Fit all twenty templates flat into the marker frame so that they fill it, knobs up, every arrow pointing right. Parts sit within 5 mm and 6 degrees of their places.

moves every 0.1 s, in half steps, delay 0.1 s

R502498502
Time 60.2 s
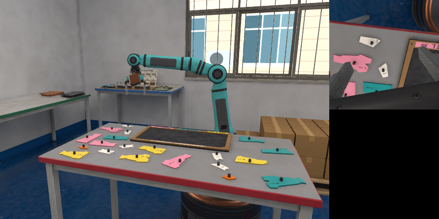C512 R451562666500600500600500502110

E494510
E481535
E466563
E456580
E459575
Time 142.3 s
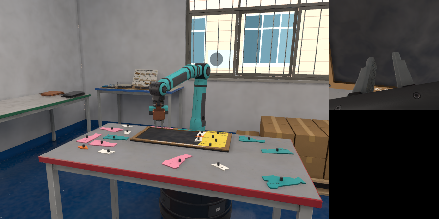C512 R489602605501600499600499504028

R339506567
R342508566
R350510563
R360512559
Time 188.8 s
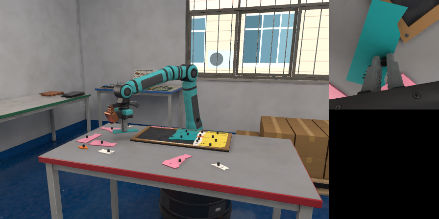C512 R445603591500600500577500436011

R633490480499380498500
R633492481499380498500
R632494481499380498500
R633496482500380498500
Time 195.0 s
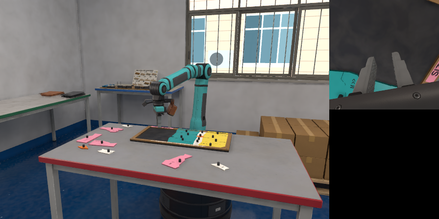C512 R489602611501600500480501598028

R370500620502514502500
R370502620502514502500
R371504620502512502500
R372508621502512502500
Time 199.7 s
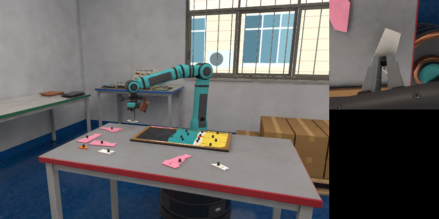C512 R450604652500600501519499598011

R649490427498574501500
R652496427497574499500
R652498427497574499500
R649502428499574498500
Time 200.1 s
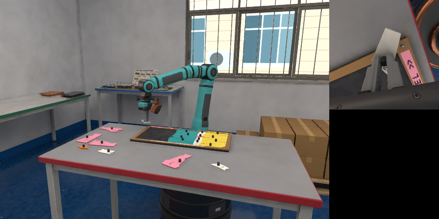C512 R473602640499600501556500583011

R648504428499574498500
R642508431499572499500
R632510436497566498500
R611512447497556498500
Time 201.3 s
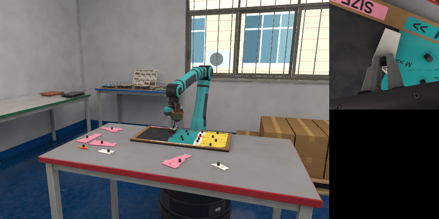C512 R515607619500600500597500525011

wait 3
R499498502
hold
hold
R499510502
R499522502
R501528502
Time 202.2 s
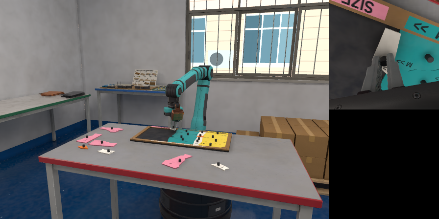C512 R514608619500600500597500525011

R501524502
R501518502
R501512502
R503508503
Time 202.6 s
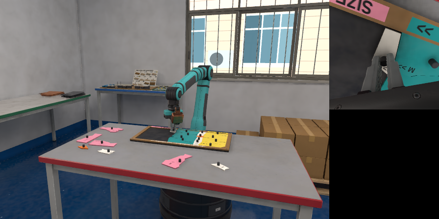C512 R514612619500600500597500525011

R506504502
R506502502
hold
hold
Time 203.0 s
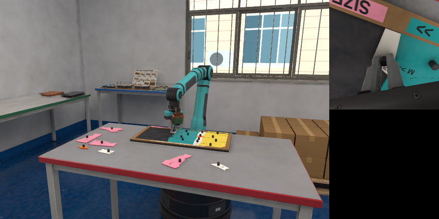C512 R515613620500600500597500525011

R501498502
hold
hold
R501498502500500500518
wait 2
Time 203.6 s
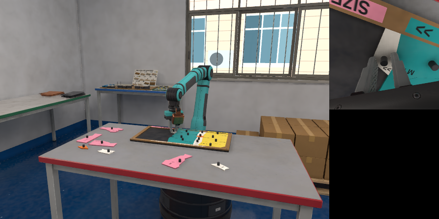C512 R515613620500600500597500525029

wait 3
R499478502
R501460498
R505454489
R512462470
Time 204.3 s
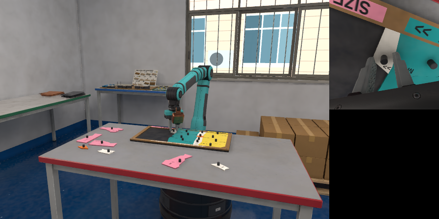C512 R515611620500600500597500525029

R526472432500496500500
R542474393500494500500
R555478359501492498500
R563480339501492498500
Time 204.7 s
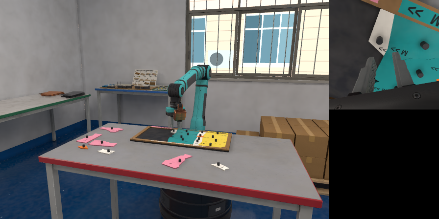C512 R518605611500600500596500526029

R567484330501492498500
R568488326498492499500
R570492327498492499500
R568494327498492499500
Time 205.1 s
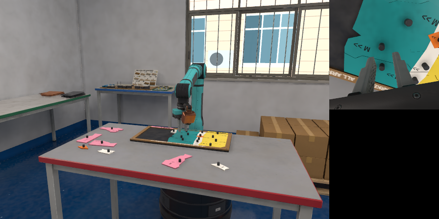C512 R528603585500600501595500531029

R568496327498490499500
R569498327498490499500
R568502329498490499500
R568504327498492499500
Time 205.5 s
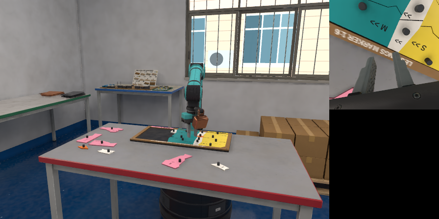C512 R539602557500600501593500535029

R568506327498492499500
R566508328498492499500
R563510335498492499500
R559512349498492499500
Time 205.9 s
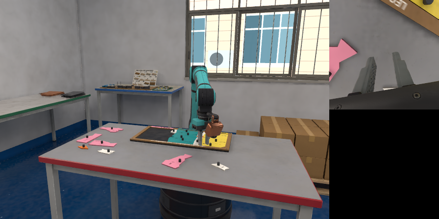C512 R550603529499600501592500540029

R548514373498492499500
R540514399
R525512434498496499500
R515510460
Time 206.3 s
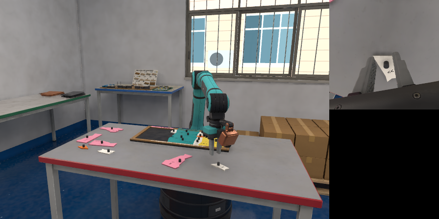C512 R558606507499600501590500544029

R506506483
hold
hold
hold
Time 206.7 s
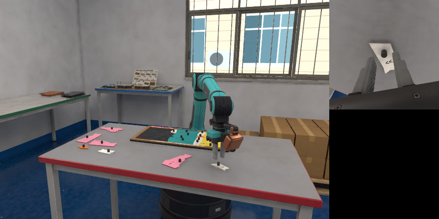C512 R561607502500600500590500544029

hold
R499498502
R497498501
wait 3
R499516502
R499536502
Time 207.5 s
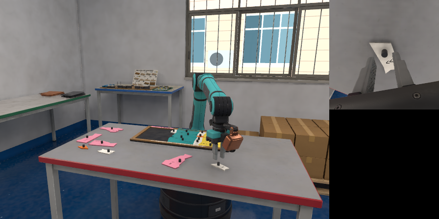C512 R560608501500600500590500544029

R499544502
R499538502
R501520503
hold
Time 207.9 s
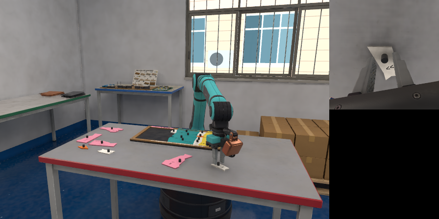C512 R560614501500600500590500544029

hold
hold
hold
R496498503500500500472
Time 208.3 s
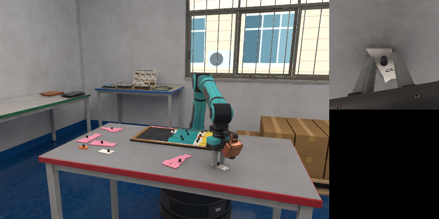C512 R561615501500600500590500544029

hold
hold
R499498502
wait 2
R499468502
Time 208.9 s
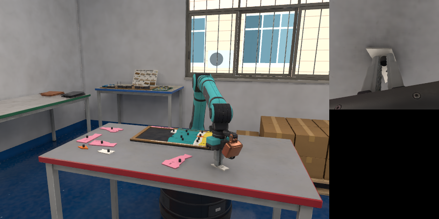C512 R560615501500600500590500544011

R498442504
R493434514500502500500
R487448531500506500500
R470466565500516500500
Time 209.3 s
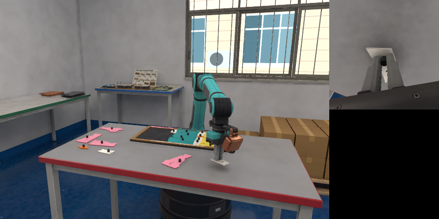C512 R560608502500600500590500544011

R455472603500526500500
R440474635500534500500
R433476652500538500500
R428482659500540500500
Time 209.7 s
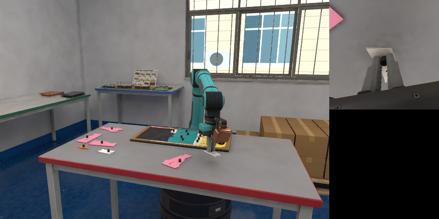C512 R553604518500600500595500531011

R428486660500542500500
R427490662500542500500
R427492662500542500500
R427494663502542500500
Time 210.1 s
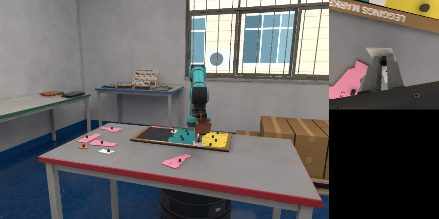C512 R541602543500600500600500508011

R427496662502540500500
R429498662502540502500
R428502663502540502500
R428504661502542502500
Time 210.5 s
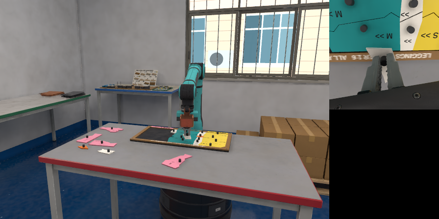C512 R530602569501600500599499486011

R428506661500542502500
R431508654500540502500
R437510644501536502500
R447512619503530501500
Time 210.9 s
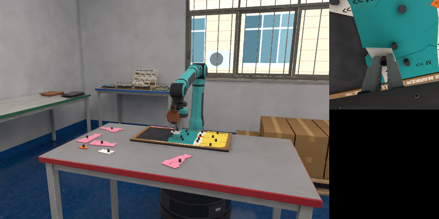C512 R519603594501600499593499463011

R457514594503524501500
R473514564503516501500
R483512540
R493510520
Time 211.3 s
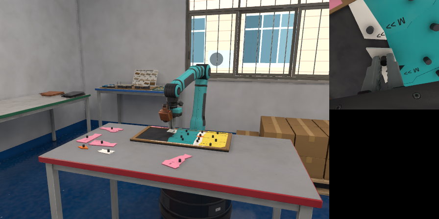C512 R512606609501600500587500452011

R496506509500502500500
R499504503
hold
hold
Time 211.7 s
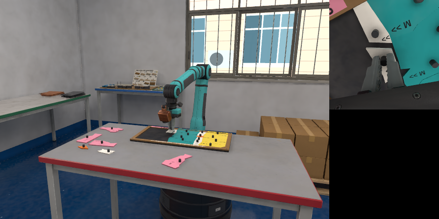C512 R511607610500600501587500450011

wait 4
R503498501
hold
hold
hold
R501510502
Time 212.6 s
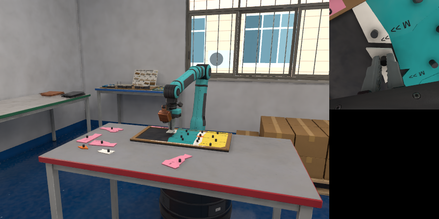C512 R512607610500600500587500450011

R501520502
R501526502
R501522502
R501516502
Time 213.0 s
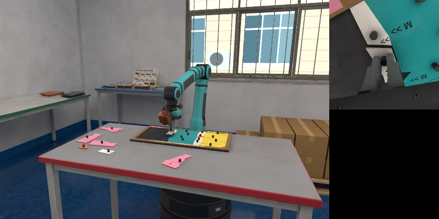C512 R512610610501600501587500450011

R501512502
R502508503
R505506504
hold
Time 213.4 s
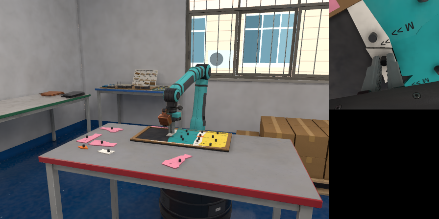C512 R512613610501600500587500450011

hold
hold
R501498502500500500518
hold
hold
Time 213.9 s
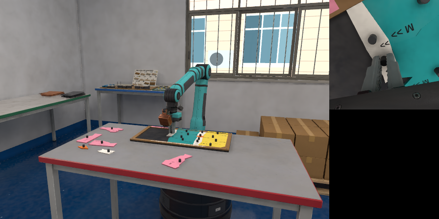C512 R512613610500600500587500450017

hold
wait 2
R501478502
R498460501
R489454497
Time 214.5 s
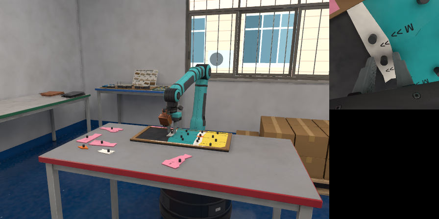C512 R512612610500600501587500450029

R473462490500498500500
R438472473500494500500
R403476459500488500500
R371478446500484500500
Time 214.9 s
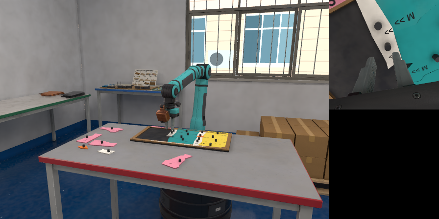C512 R507606608500600500588500452029

R353482438500484500500
R347486436499484503500
R345488434499484503500
R343490435499482503500
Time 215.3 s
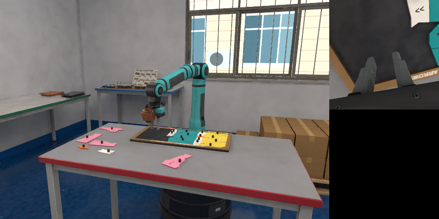C512 R484603598501600500592499460029

R344492434501482502500
R342496433500482500500
R344498434500482500500
R345500434500482500500
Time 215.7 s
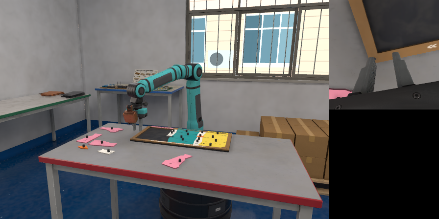C512 R458602587501600500595499469029

R345500433499482503500
R346502433499484502500
R347502434499484502500
R345506433500484502500
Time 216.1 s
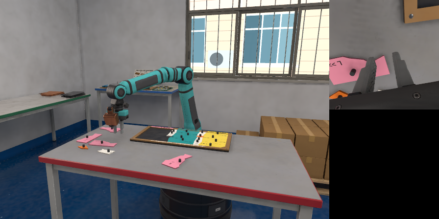C512 R433603576501600500598499478029

R347508434500482502500
R354510438500482502500
R365512441500484502500
R386512451500488502500
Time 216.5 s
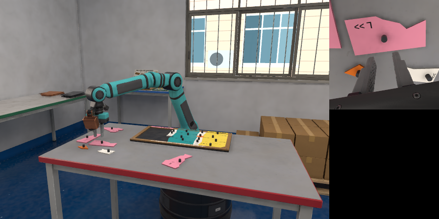C512 R409604565501600501599499488029

R411514461498490502500
R441512475
R467508485
R485504493500498500500
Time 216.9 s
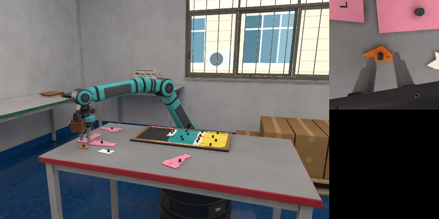C512 R394607559500600500600500493029

hold
R500498500
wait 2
R502518500
R502536500
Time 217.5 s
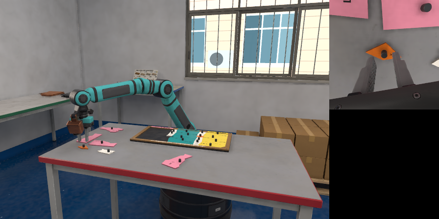C512 R393608559501600500600499494029

R502544500
R502536500
R502520500
R502508500
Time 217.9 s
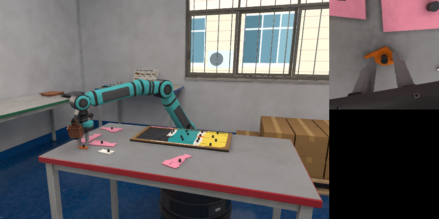C512 R393614558501600500600499494029

hold
R502498502
hold
hold
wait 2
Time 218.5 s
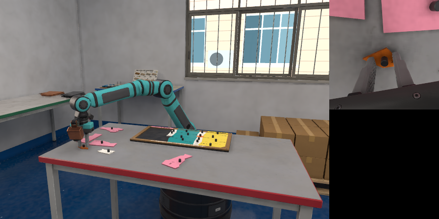C512 R393615558501600500600499494029

R504496502
hold
hold
R502496502500500500472
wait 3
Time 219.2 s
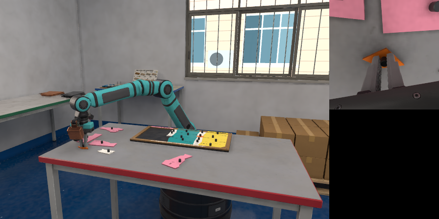C512 R393615558501600500600499494011

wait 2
R502468500
R504442502500502502500
R514434505500510502500
R531448510500522502500
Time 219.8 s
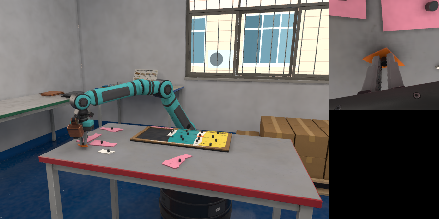C512 R393610558500600500600500493010

R568464523500550500500
R606470535500578500500
R640474545500602500500
R657476552500616500500
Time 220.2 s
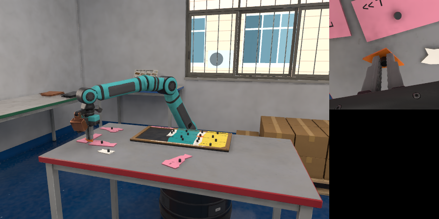C512 R404605562500600501594500465010

R662482555500624500500
R665486558500626500500
R665488558500626500500
R667492556500626500500
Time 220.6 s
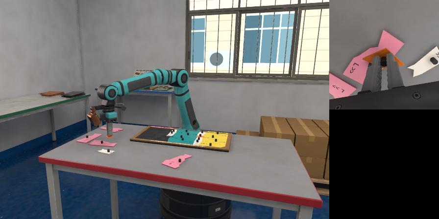C512 R429602570500600500551500414010

R666494556500626500500
R667496555500626500500
R667498558500626500500
R667500557500628500500
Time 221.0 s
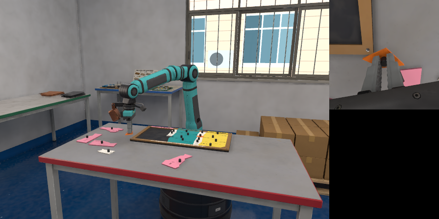C512 R456602579500600500483500401010

R665504556499628498500
R665504556501626497500
R657508553500620497500
R646510549501610499500
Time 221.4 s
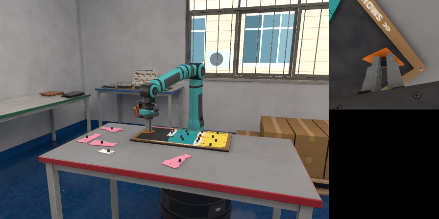C512 R482603588499600500423499436010

R622512542501594498500
R595514533501574498500
R564512522501550498500
R540512513500530498500
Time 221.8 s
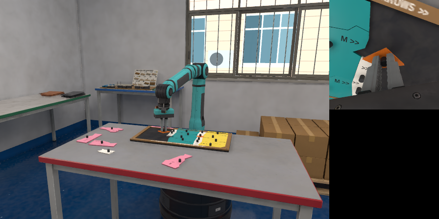C512 R501605595500600500402500482010

R519510507
R508506503
R502502502498502500500
hold
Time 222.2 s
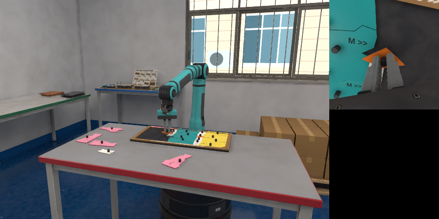C512 R505607596500600501400500491010

hold
R502498502
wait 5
R500498500
hold
hold
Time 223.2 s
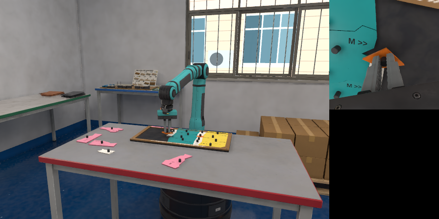C512 R505607596500600500400500491010

R500512502
R498522502
R498528502
R500524500
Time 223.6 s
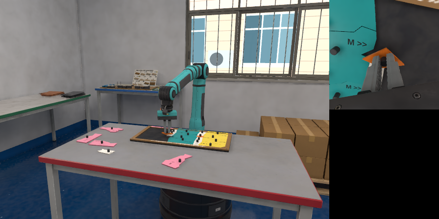C512 R504608596500600500400500491010

R500518502
R502512502
R506508501
R512504501
